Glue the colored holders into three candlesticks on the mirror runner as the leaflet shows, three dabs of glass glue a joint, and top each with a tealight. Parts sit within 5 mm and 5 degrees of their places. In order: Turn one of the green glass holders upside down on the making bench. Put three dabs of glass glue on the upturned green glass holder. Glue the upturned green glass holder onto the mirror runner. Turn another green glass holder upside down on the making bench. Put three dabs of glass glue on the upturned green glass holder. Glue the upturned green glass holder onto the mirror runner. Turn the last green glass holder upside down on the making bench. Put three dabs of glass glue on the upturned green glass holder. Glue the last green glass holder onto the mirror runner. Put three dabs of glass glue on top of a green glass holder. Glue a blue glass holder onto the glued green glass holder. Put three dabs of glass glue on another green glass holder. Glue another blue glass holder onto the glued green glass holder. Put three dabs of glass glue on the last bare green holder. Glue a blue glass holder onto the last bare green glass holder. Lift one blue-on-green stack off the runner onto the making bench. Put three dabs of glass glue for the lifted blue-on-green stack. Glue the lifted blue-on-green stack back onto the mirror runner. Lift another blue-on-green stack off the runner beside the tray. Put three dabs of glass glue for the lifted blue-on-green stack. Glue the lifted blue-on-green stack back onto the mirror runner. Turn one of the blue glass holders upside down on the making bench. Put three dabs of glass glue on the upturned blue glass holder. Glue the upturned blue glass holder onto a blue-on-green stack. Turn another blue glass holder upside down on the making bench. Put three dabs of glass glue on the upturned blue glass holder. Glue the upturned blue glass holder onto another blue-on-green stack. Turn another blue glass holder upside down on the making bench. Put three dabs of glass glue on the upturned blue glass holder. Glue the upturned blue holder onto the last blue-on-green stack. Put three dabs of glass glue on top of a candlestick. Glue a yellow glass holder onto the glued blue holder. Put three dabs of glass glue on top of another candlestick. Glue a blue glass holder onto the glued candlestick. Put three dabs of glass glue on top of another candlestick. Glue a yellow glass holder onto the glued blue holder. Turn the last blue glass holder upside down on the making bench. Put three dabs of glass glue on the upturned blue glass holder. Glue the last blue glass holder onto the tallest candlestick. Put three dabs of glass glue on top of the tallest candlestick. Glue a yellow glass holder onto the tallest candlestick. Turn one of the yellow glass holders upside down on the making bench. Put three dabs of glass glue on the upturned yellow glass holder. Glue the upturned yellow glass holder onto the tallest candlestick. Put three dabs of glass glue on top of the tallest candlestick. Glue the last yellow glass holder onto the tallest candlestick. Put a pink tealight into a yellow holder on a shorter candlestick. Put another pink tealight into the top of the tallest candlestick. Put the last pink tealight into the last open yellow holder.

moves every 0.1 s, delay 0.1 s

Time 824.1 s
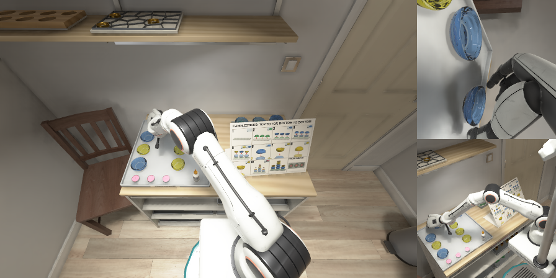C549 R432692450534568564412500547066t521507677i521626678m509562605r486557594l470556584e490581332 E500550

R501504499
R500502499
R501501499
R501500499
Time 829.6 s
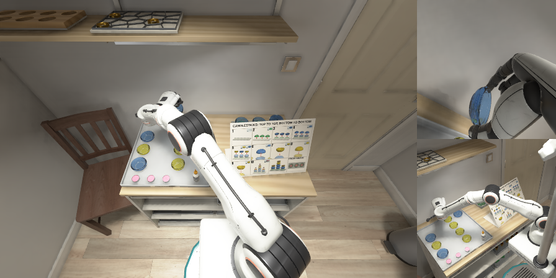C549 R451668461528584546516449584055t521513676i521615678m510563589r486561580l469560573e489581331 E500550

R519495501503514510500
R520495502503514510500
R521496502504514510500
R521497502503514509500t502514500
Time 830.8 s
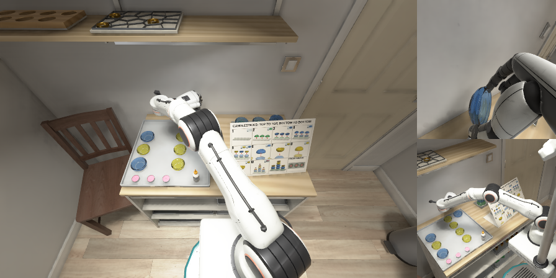C549 R480669465517587547582461543055t521513677i521615678m510563589r486561579l469560573e495585337 E500550

R528503499505514507500
R527505497505515507500
R528506495505516507500
R527507493505515506500
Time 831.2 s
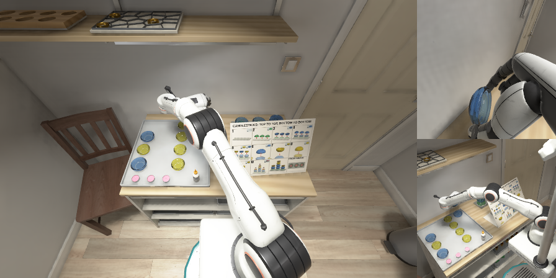C549 R492671464517585550593469520055t521513677i521615678m510563589r486561580l469560573e498586340 E500550

R526506492506515506500
R524506490506515505500
R523505488506516504500
R523506486507517504500
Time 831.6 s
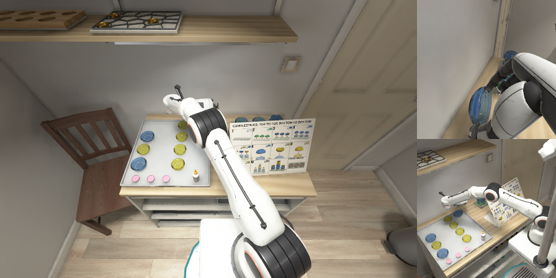C549 R502674461521582553597477496055t521513677i521615678m510563589r486561580l469560573e500587341 E500550

R522506485507516504500
R521507484507516503500
R520506483507516502500
R519506483506516501500
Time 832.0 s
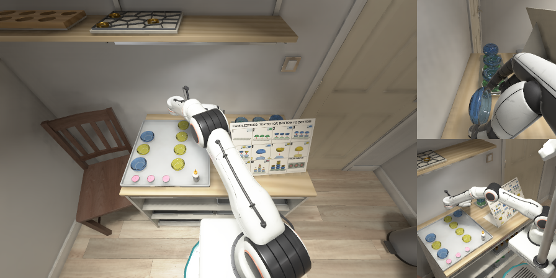C549 R512678455530577556594485470055t521513677i521615678m510563589r486561580l469560573e502589343 E500550

R518506481507516501500
R516506480507516501500
R514506480507516500500
R514505479508517500500
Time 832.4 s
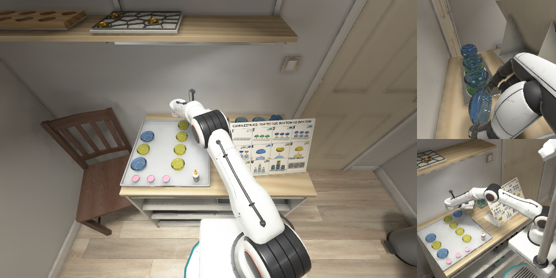C549 R519680447542572555584491447055t521513677i521615678m510563589r486561579l469560573e503591344 E500550

R514504478508516499500
R513503478507515499500
R511506481506513498500
R508509487506510497500
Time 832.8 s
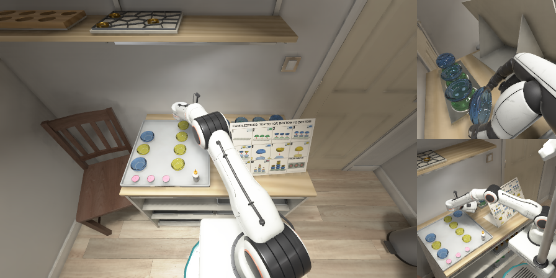C549 R525682438556565552570498428055t521513677i521615678m510563589r486561579l469560573e503594345 E500550

R505512491506506496500
R502513494505503496500
R501513496503501497500
R501510498502500497500
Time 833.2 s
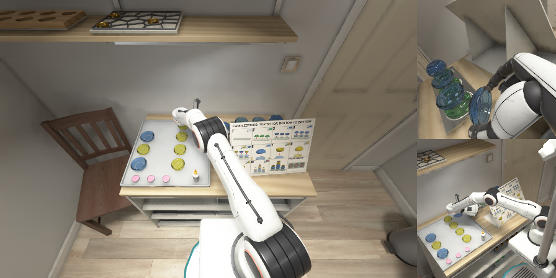C549 R527688435563557552564500423055t521513677i521615678m510563589r486561579l469560573e502600346 E500550

R501505499
R500502498501500499500
hold
R501499499
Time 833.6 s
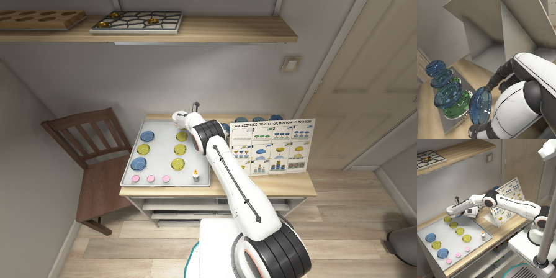C549 R527690435565554553563500423055t521513677i521615678m510563589r486561580l469560573e501604346 E500550

hold
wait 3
R502500500
R503501501500499500500
R504502502
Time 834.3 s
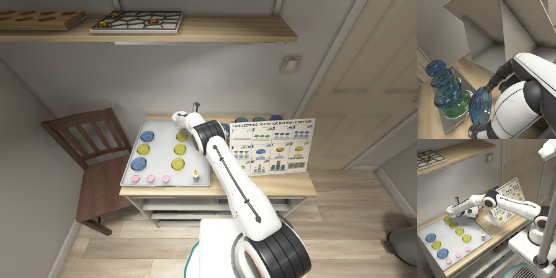C549 R528691435565554553564500423055t521513677i521615678m510563589r486561580l469560573e501604346 E500550

R504503502
R502503500
R499501497
R497500495
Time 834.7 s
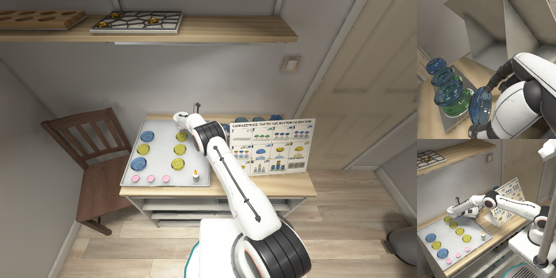C549 R528692436565554554564499423054t522513677i521615678m510563589r486561580l469560573e502606347 E500550

R497500495500499501500
R497500495
R496500495
R496501495
